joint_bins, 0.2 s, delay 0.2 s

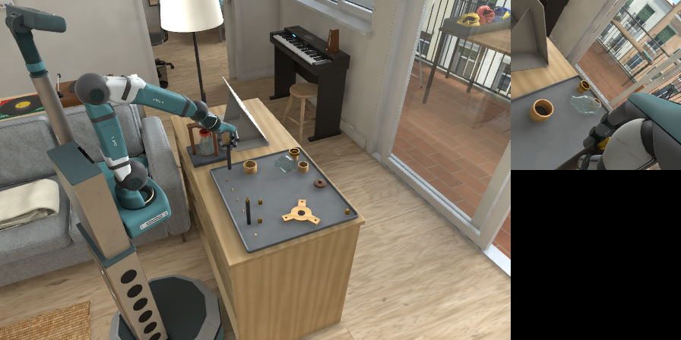R joints 10 -11 135 19 -1, 455 -55 272, 0 0 -100, 99 -17 0, 8, tips 15 34 124, 21 58 126, 4 56 125. Torso joints 627. Base. Camera -251 -1056 1094, 51 60 -62, 74 -67 -4

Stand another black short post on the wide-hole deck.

110 129 117 140 128 0 128 128 128 128 128 128 128 128 128 128 128 128 128
